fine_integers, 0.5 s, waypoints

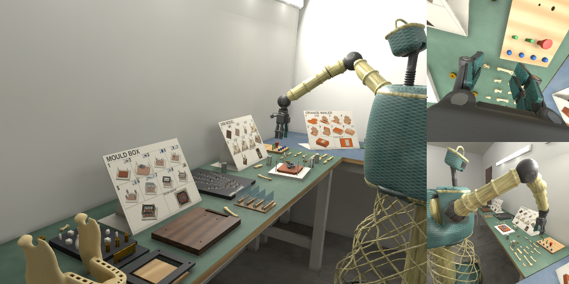R 817 -297 993, 0 0 -100, 3 -100 0, 64. Base. Camera -272 1917 1487, 58 -78 -22, -79 -61 4
81672,-29709,99332,-31371,-493,68,6376,0,0,0

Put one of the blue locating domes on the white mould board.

83881,-32748,95774,-31340,-2045,91,6376,5,0,-5
